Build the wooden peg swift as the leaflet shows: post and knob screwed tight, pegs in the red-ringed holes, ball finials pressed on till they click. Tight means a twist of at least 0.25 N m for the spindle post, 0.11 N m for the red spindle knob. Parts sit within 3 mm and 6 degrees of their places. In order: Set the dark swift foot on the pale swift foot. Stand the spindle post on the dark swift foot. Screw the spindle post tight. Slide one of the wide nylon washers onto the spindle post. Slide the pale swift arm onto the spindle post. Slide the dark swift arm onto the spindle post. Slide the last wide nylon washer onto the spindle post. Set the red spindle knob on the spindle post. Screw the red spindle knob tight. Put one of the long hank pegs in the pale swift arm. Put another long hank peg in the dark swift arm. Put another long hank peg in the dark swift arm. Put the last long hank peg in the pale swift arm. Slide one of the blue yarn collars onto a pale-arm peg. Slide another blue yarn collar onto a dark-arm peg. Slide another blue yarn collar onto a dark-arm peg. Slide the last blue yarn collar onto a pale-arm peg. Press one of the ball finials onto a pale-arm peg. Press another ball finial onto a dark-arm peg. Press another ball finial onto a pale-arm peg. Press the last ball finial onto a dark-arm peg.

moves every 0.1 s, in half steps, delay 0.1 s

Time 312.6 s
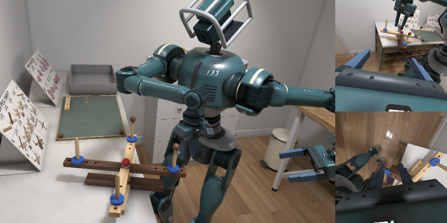C526 R534638443498600501427500432040e475591489 L608628423408536512513500599110e676591489

R448500510
R424500517500500500497
R405498521
R397498524
R396500528
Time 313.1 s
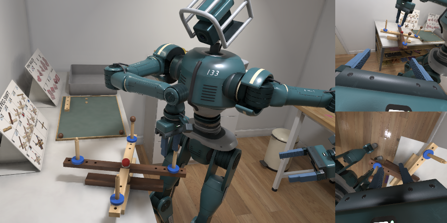C526 R513638448498600501427499432042e459592499 L608628423407536512513500599110e676591489

R398502532
R398502532
R398500532
R397498534
R401500537
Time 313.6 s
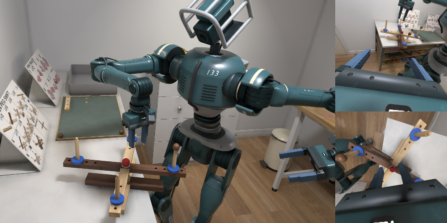C526 R488638456498600501427499432042e446592514 L608628423407536512513500599110e676591489

R403502541
R406502548
R409502554500500500500
R416500563
R426498570
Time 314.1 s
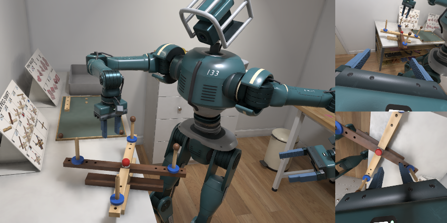C526 R462638469499600501427499431042e435593536 L608628423407536512513500599110e676591489

R437498579
R446500588
R457504594
R468508599
R484518603
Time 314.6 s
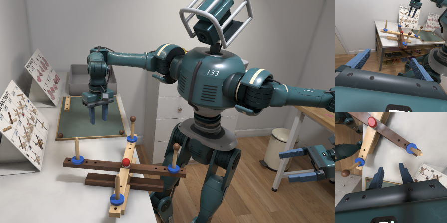C526 R446639496499600500427499431042e433594569 L608628423407536512513500599110e676591489

R494528604
R500536603
R506542601
R511546598
R514550592
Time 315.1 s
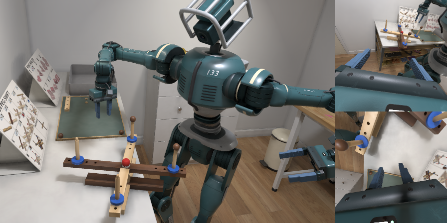C526 R447649524498600500427499431042e443593598 L608628423407536512513500599110e676591489

R518552591
R522552589
R524554587e566476570
R524556585
R525556583
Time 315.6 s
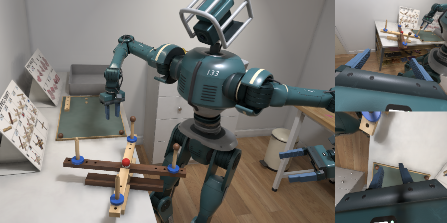C526 R453664548498600501427499432042e461586618 L608628423407536512513500599110e676592489

R526554586
R525554583e557468533
R522552575e544478521
R514548550
R507540527
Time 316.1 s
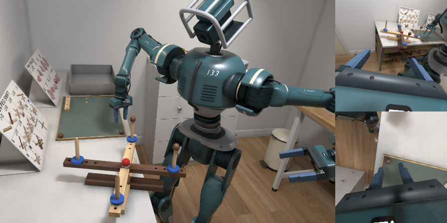C526 R459677567498600501427499432042e473579625 L608628423407536512513500599110e676592489

R503524508
R502508502
hold
hold
hold
hold
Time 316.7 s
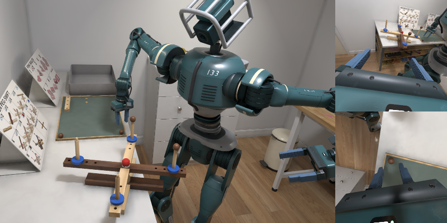C526 R460681569498600501427500431042e472579625 L608628423408536512513500599110e676592489

R498500500
hold
R498498500
hold
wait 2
R500526502
